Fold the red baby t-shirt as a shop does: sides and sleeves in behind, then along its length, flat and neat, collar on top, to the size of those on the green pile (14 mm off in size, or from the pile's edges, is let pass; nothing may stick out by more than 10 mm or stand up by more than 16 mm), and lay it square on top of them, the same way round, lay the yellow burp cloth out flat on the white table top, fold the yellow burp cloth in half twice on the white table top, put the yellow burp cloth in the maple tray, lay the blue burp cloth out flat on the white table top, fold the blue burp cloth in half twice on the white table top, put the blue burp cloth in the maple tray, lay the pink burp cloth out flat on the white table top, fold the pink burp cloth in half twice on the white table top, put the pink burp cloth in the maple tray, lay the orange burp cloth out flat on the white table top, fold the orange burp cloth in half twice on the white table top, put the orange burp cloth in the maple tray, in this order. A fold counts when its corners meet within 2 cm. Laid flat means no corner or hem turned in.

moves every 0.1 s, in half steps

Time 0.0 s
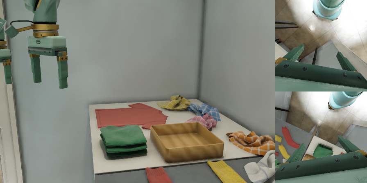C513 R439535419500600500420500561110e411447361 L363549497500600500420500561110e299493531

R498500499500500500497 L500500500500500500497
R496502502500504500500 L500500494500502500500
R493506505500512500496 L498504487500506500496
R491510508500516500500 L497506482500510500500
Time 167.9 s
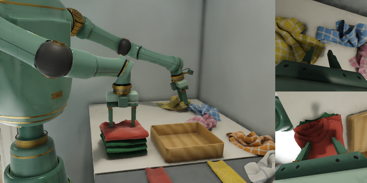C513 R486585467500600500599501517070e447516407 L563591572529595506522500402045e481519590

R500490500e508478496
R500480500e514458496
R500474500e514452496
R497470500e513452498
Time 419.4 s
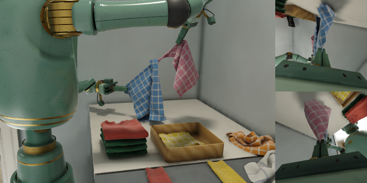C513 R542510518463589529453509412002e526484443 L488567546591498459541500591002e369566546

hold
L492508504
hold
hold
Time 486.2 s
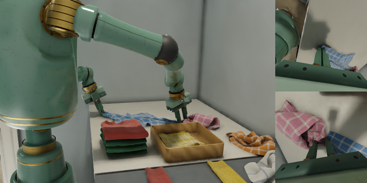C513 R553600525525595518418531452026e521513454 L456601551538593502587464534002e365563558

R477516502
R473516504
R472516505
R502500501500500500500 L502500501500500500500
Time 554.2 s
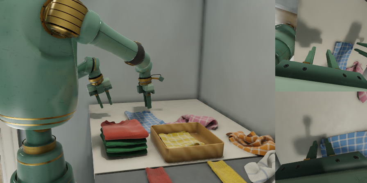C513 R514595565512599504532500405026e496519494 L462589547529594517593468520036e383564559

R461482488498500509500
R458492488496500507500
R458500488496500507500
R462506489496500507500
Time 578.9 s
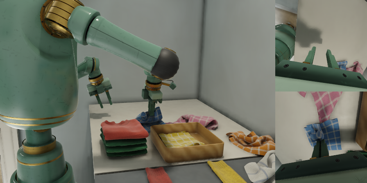C513 R516590515496598520529520406003e519521433 L462589547529594517593468520036e383564559

R508532481488498495500
R506530484488498495500
R505528488490500497500
R503526490490500497500
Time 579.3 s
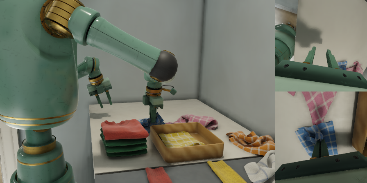C513 R517597512498599512530512405003e518523435 L462589547529594517593468520036e383564559

R502514494
hold
R497500500
hold
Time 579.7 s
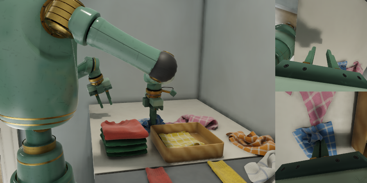C513 R517598511499599510530510405003e518524436 L462589547529594517593468520036e383564559

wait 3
R501500498
R501502496
R501502493
R501502493500500500505
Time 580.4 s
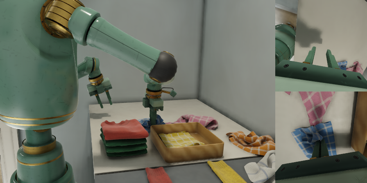C513 R517599511499599510530510405003e518524436 L462589547529594517593468520036e383564559

R501502490
R502500488502498501510
R502500488
R503500490500500500510
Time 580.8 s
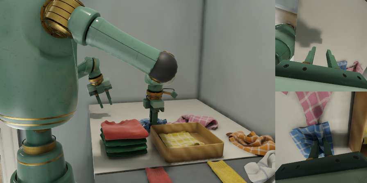C513 R518599509498599511531511406016e518524433 L462589547529594517593468520036e383564559

R503500490
R503498490500500500506
R503498490
R502500491
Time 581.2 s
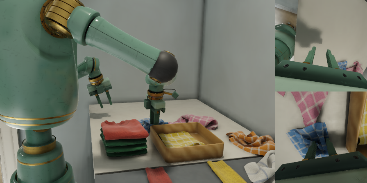C513 R519599506498599511531511405032e518523431 L462589547529594517593468520036e383564559

hold
hold
hold
R498486499
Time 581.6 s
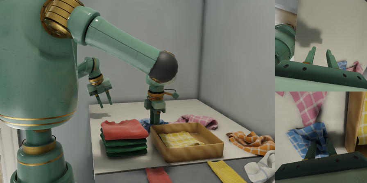C513 R519599506498599511531511405032e518523431 L462589547529594517593468520036e383564559

R498472499
R500468500
R499468502498500499496
R500476503496500499500
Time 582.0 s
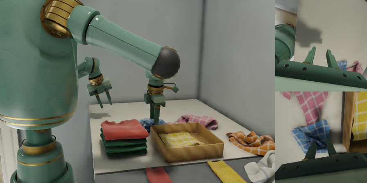C513 R519593506499599511531510405032e519520430 L462589547529594517593468520036e383564559

R503484505496500499484
R514490517493500499500
R524494528490500499475
R531496531490500499500
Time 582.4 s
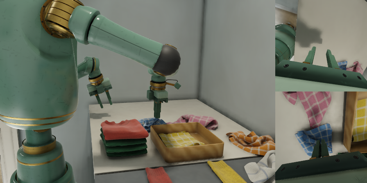C513 R523590510499600504531504405004e520519436 L462589547529594517593468520036e383564559

R532498530491498498495
R529504525494498498500
R523514517
R518520513498500499500
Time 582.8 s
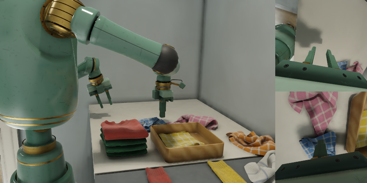C513 R529592515500600500532500405000e520519445 L462589547529594517593468520036e383564559

R512524508
R506522500
R502518491
R501510493
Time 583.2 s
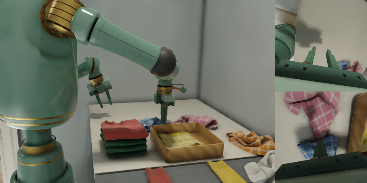C513 R530597515500600500532500405000e519522446 L462589547529594517593468520036e383564559

hold
hold
R495486503
R488474505
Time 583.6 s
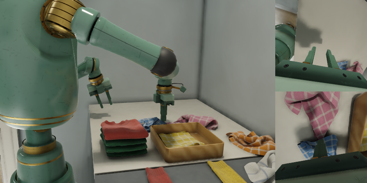C513 R529595515500600500532500405000e519522446 L462589547529594517593468520036e383564559

R478474510
R473480514
R462490517502502501500
R453496518
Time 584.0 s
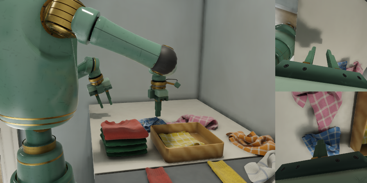C513 R522592519500600501531501405000e519520447 L462589547529594517593468520036e383564559

R449498520500500500500
R448498521
R453500518
R464504512
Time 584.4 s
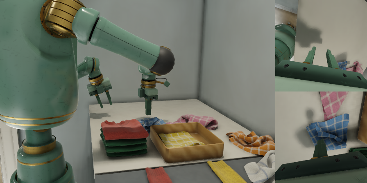C513 R512592523500600500531500405000e518521452 L462589547529594517593468520036e383564559

R475514508
R483522504
R490516502
hold
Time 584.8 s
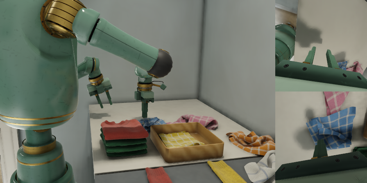C513 R509595524500600500531500405000e517524454 L462589547529594517593468520036e383564559

R500500500
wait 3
R501510498
R504522498
R505524497500498500500
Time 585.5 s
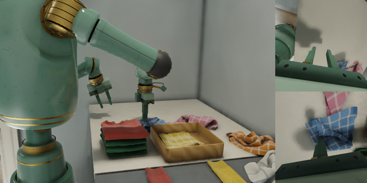C513 R509598524500600500531500405000e516525454 L462589547529594517593468520036e383564559

R507516495
R515506492
R526500488
R533498486
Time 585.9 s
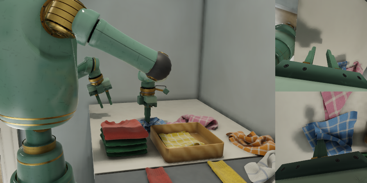C513 R513600522500600500532500405000e516526452 L462589547529594517593468520036e383564559

R536496486
R532496487
R529494488
R525492489
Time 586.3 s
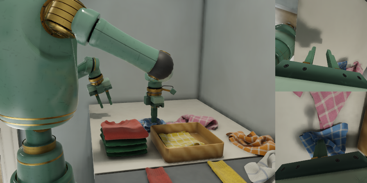C513 R520599519500600500532500405000e517524449 L462589547529594517593468520036e383564559

R518494491
R510496495
hold
hold
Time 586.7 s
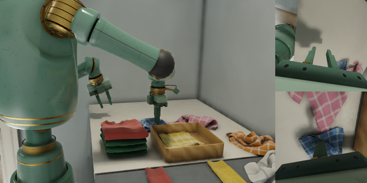C513 R523598518500600500532500405000e518524448 L462589547529594517593468520036e383564559

hold
R505502494
R509502489
R512502486
R513502485
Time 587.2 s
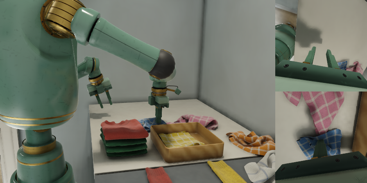C513 R524599516500600500532500405000e518524446 L462589547529594517593468520036e383564559

R514502483
R513500482
R510498482
R507498485
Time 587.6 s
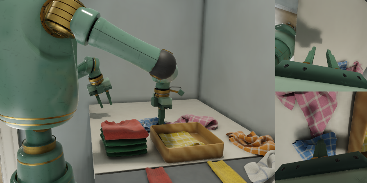C513 R527599512500600500532500405000e518523443 L462589547529594517593468520036e383564559

hold
hold
hold
R499482502
